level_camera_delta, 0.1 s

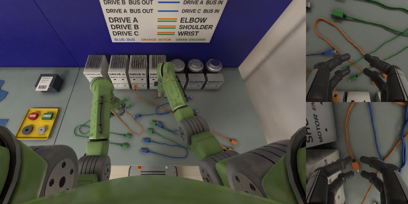R 58 749 467, -2 99 12, -1 12 -99, 15, tips 18 -17 144, 18 14 143, -18 15 143, -18 -14 143. L -209 706 314, 0 100 2, -100 0 1, 29, tips 19 22 147, 18 -22 147, -18 -23 147, -18 23 146. Base. Head 0 62. Camera 1650, 0 88 47, 100 0 0

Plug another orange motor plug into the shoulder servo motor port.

R498520508507502500491t500501500i500500501m500499500r500501501 L500500500500500500500t500500500i500500500m500500500r500500500
